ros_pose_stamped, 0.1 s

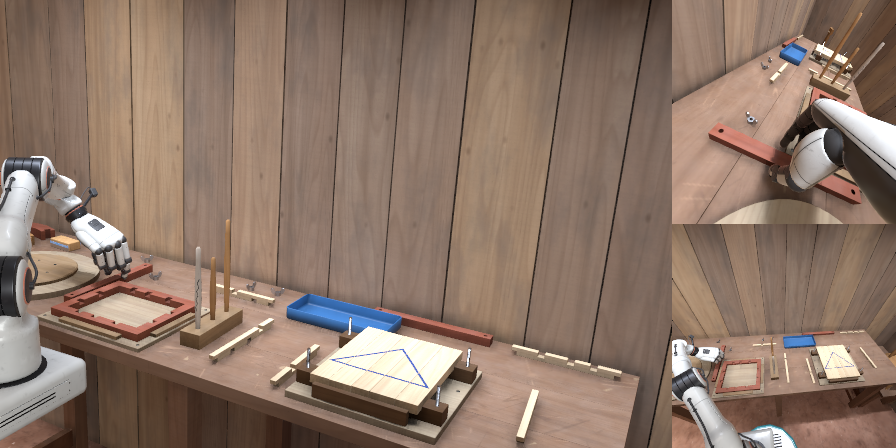R 720 296 43, 24 -1 -97, -3 -100 0, 23, tips 21 36 177, 22 97 178, 9 62 106, -14 57 93, -31 55 84. Base. Camera -838 -1119 790, 88 39 -27, 42 -90 6
pose: {position: {x: 0.7197, y: 0.2962, z: 0.0432}, orientation: {x: 0.993, y: -0.013, z: 0.121, w: 0.002}}
gripper: {position: 0.0225}
thumb: {thumb_x: 0.0213, thumb_y: 0.0355, thumb_z: 0.1772}
index: {index_x: 0.0217, index_y: 0.0967, index_z: 0.1784}
middle: {middle_x: 0.0089, middle_y: 0.0620, middle_z: 0.1057}
ring: {ring_x: -0.0141, ring_y: 0.0575, ring_z: 0.0934}
little: {little_x: -0.0306, little_y: 0.0555, little_z: 0.0845}
base: {forward: 0.0000, left: 0.0000, turn_left: 0.000}

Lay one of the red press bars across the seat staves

pose: {position: {x: 0.7192, y: 0.2959, z: 0.0290}, orientation: {x: 0.992, y: -0.012, z: 0.122, w: 0.001}}
gripper: {position: 0.0223}
thumb: {thumb_x: 0.0212, thumb_y: 0.0355, thumb_z: 0.1772}
index: {index_x: 0.0215, index_y: 0.0969, index_z: 0.1784}
middle: {middle_x: 0.0088, middle_y: 0.0615, middle_z: 0.1059}
ring: {ring_x: -0.0141, ring_y: 0.0575, ring_z: 0.0935}
little: {little_x: -0.0304, little_y: 0.0555, little_z: 0.0845}
